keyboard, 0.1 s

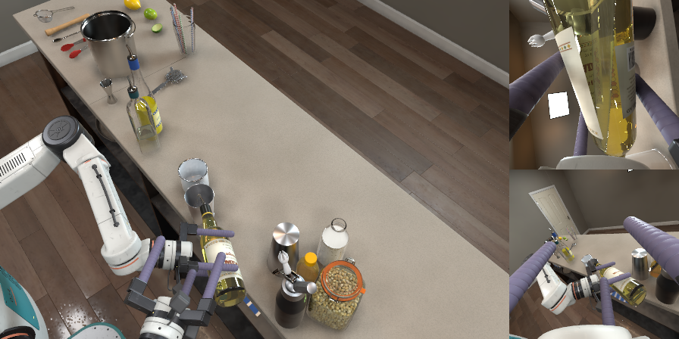R -121 753 356, 24 7 97, 88 -44 -19, 116. L -63 973 460, 97 25 6, -23 94 -26, 103. Camera 1159, 0 80 60, 100 0 0

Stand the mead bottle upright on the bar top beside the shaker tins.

L> d1 f13 s2 i4 j1 x10
